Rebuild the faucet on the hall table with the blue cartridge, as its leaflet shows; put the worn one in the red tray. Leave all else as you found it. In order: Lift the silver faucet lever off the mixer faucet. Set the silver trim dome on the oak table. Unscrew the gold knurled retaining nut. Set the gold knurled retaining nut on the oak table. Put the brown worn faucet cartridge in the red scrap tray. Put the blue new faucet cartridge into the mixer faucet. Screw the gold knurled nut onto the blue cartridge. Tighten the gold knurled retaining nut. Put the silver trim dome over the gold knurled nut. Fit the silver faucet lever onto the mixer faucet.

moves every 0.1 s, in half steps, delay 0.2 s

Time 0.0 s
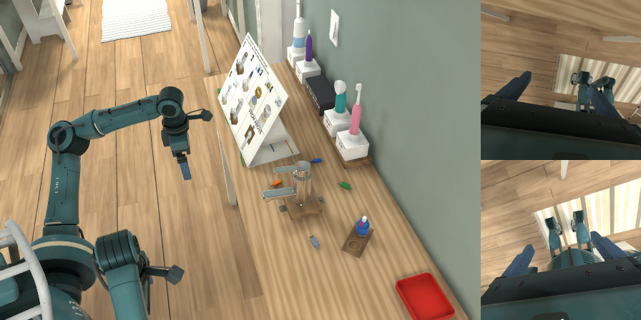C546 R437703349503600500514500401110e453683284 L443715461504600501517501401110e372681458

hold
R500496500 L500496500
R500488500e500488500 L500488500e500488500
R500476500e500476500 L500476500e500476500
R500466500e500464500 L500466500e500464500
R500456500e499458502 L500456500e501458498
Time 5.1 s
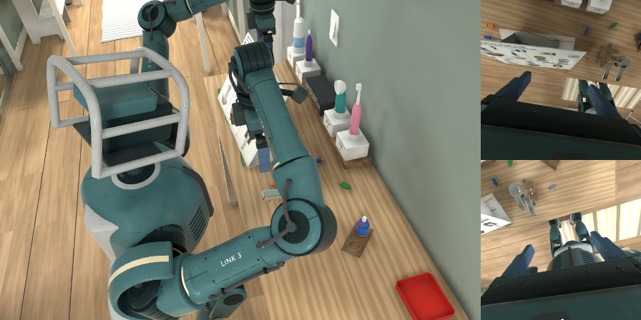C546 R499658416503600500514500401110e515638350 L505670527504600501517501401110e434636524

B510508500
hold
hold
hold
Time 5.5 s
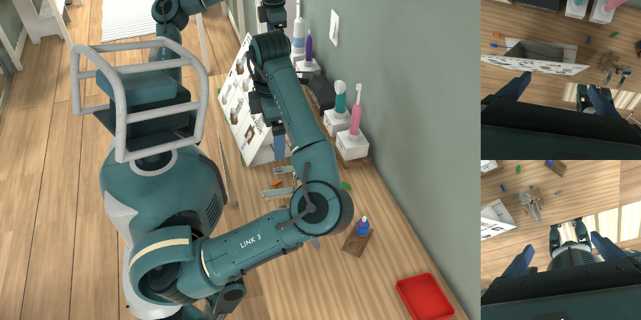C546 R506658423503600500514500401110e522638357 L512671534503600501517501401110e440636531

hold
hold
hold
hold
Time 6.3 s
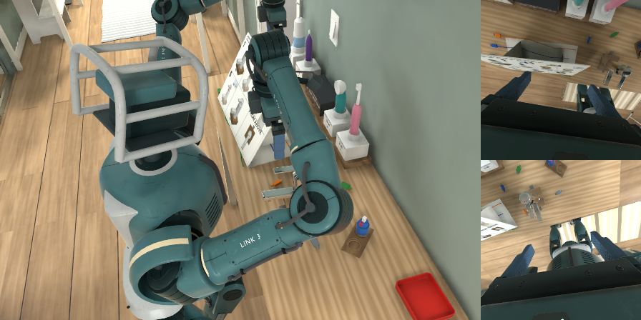C546 R506658423503600500514500401110e522638357 L512670534504600501517501401110e440636531

E456590
E451600
E457587
E472557
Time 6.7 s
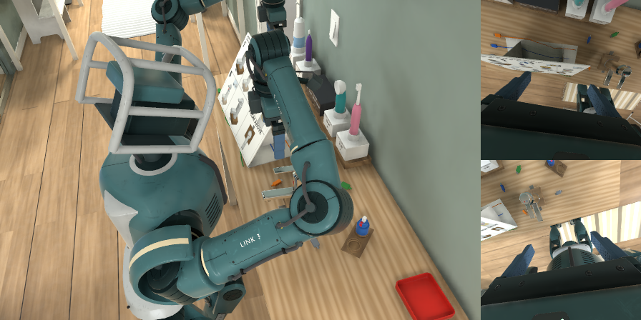C546 R506658423503600500514500401110e522638357 L512670534504600501517501401110e440636531

hold
hold
hold
hold
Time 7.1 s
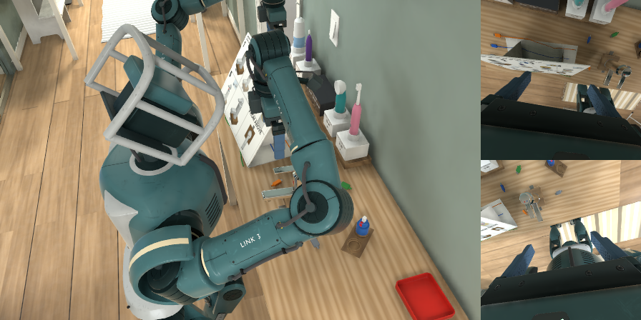C546 R506658423503600500514500401110e522638357 L512670534504600501517501401110e440636531

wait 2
L502502490
L503506479500500500497
L506510468
L509512458500498500497
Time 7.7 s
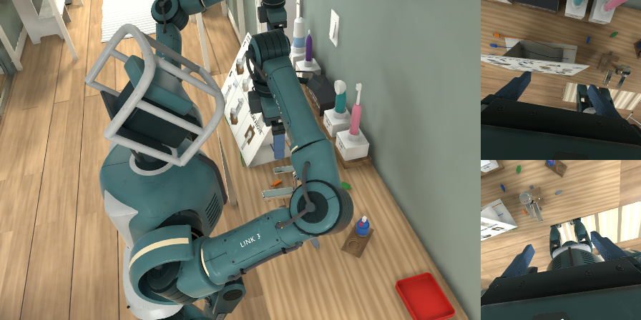C546 R506658423503600500514500401110e522638357 L512671533504600501517501401110e440636531

L512516446
L514518436500500500497
L514518432500500500500
L514518432500498500497
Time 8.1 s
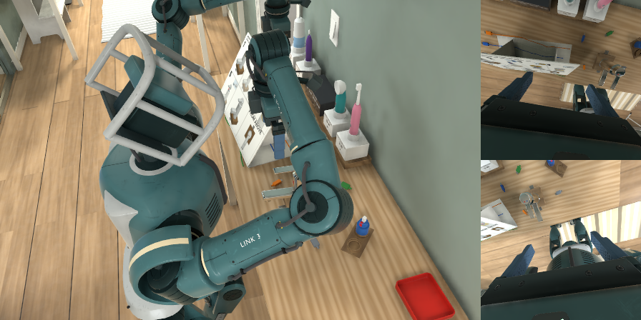C546 R506658423503600500514500401110e522638357 L514674523504600502518501402101e441634530

L512520433
L512520433498500499497
L513520433498500499500
L514520432498498499497
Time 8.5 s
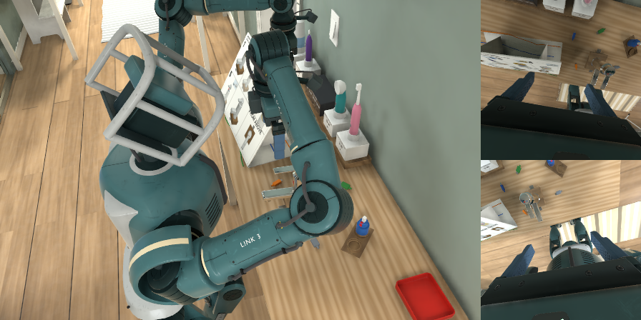C546 R506658423503600500514500401110e522638357 L517678508503600502518501402095e444631527

L514520432e528486482
L512520433500500500496e535500492
L513520433e541510497
L515520434498498499497e543506493
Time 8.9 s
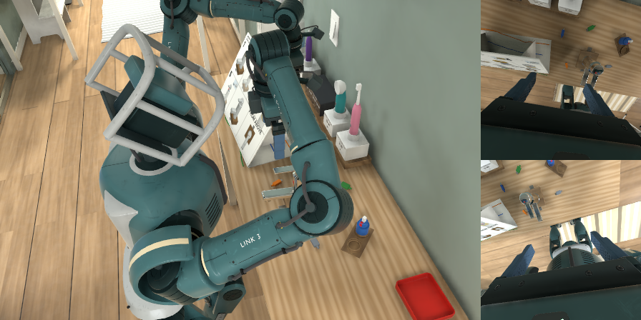C546 R506658423503600500514500401110e522638357 L520682494504600502519501402088e450627523

L513520433e544504490
L514520432498500499497e549510490
L513524433500500500500e553518491
L513528435500498500497e555522490
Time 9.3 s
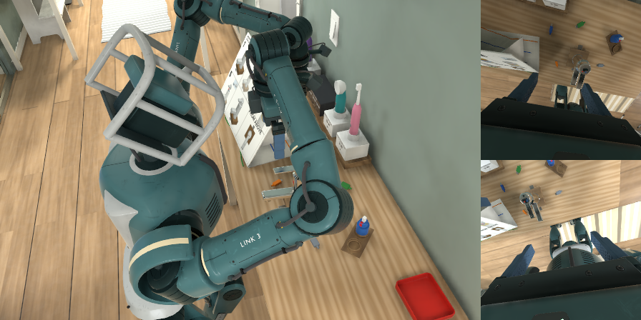C546 R505658423503600500514500401110e522638357 L522686479504600502520501402082e459628521

L513536440e554526492
L512544446498500499497e549522490
L508556460e539514487
L505564471500498500497e531512490
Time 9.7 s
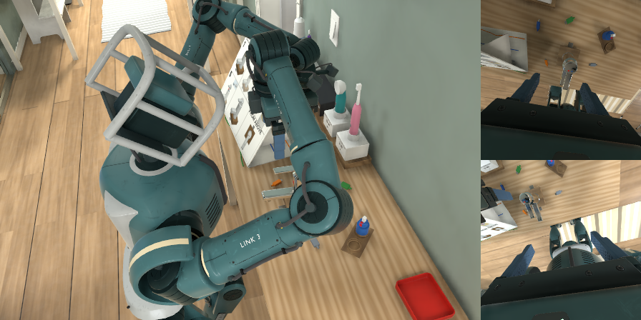C546 R506658423503600500514500401110e522638357 L525693466504600502521501402076e471632519

L503568484
L503568495
L500562500
L500552500498500499497
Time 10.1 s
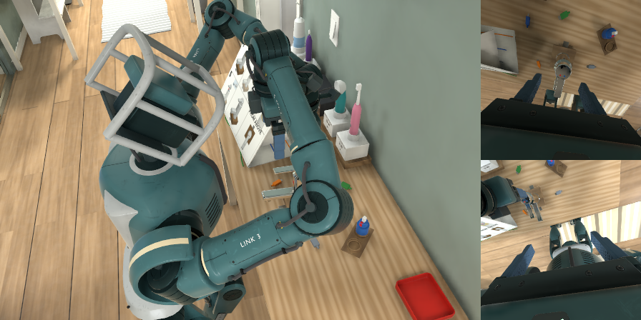C546 R506658423503600500514500401110e522638357 L526707460503600502522501402073e478635516

L500538500
L500528500
L500514500
hold
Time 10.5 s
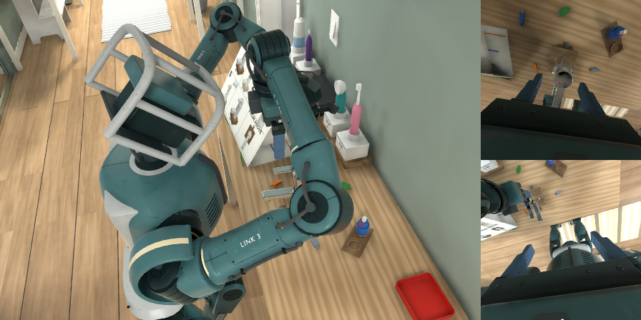C546 R506658423503600500514500401110e522638357 L526717461504600501522501402070e481639517

hold
L498502499
L497506496500498500497
L496512494
L495518491
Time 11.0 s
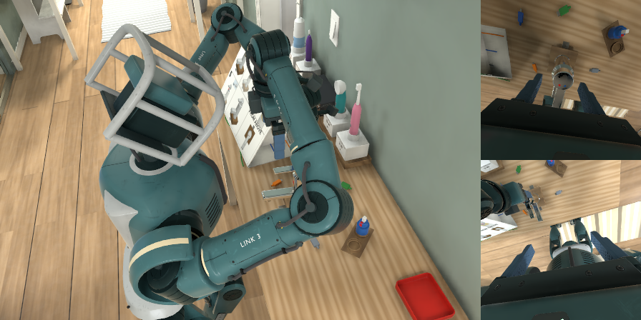C546 R506658423503600500514500401110e522638357 L526719460504600501522500402070e482639517

L496524494500500500496
L497526496500500500494
L498526499
L501522498
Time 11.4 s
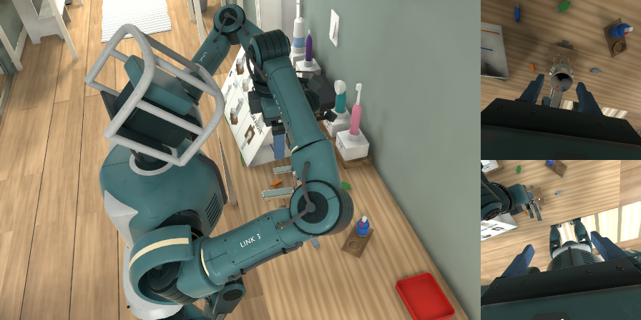C546 R506658423503600500514500401110e522638357 L525723459504600502523501403061e483640516

L500516500
L500512500
hold
hold
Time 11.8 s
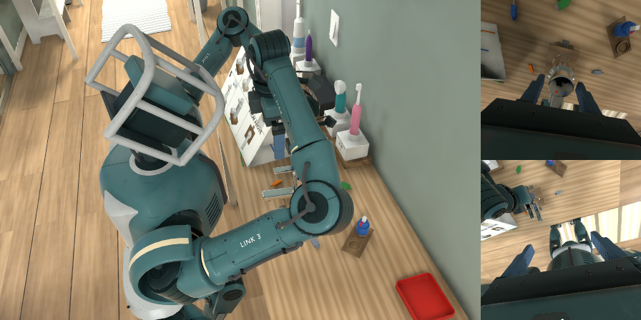C546 R506658423503600500514500401110e522638357 L525727459504600502522501403061e485641515

hold
L500500500500500500460
L500500500500500500460
L500500500500500500460
L500500500500500500460
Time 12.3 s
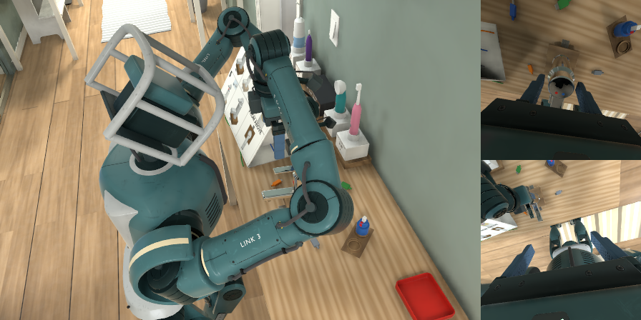C546 R506658423503600500514500401110e522638357 L525728459504600502522501403061e485641515

L500500500500500500490
L500500500500500500490
L500500500500500500490
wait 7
L500498500
L500496500
L500494500
L500492500
L500490500
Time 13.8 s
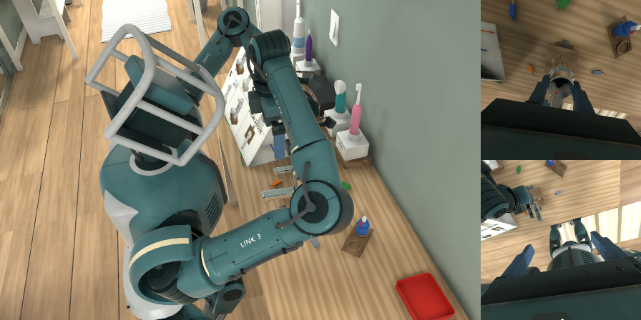C546 R506658423503600500514500401110e522638357 L525728459504600501522501403044e485641515

L500488500
L500494500
L500496500
L500494500
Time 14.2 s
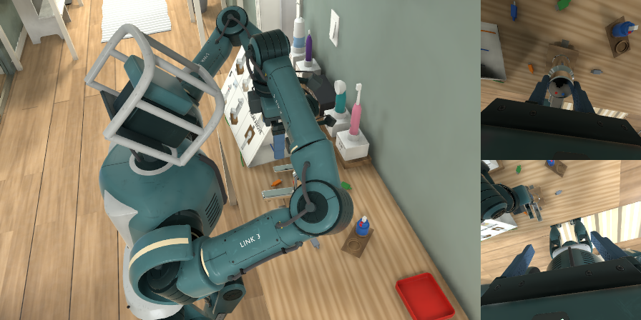C546 R505658423503600500514500401110e522638357 L525726459504600501522501403044e485641515

L500492500
L500492500e498504504
L499490502
L499488502
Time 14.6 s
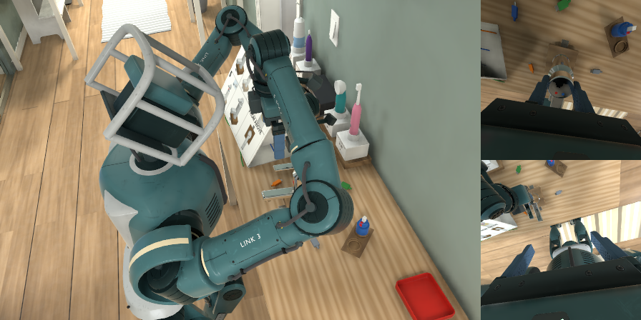C546 R506658423503600500514500401110e522638357 L525725459504600501522501403044e484640515

L500486500
L500484500
L500480500
L500476500
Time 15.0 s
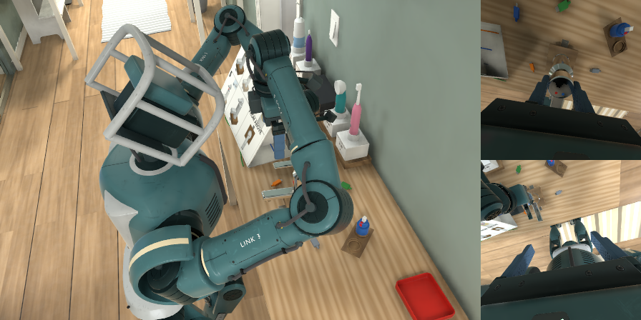C546 R506658423503600500514500401110e522638357 L525722459504600501523500403044e483640516

L500472500
L500476500
L501480498
L500488500
